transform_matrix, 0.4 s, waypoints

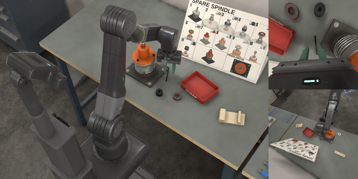R 508 12 48, 0 0 -100, -45 89 0, 30. Base. Camera -405 -671 1349, 43 45 -78, 64 -77 -9
matrix: -0.893 -0.450 0.003 0.508 -0.450 0.893 0.004 0.012 -0.004 0.002 -1.000 0.048; gripper: 0.030
base: 0.000 0.000 0.000

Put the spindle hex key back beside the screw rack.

matrix: -0.885 -0.465 0.002 0.508 -0.465 0.885 -0.005 0.012 0.001 -0.005 -1.000 0.013
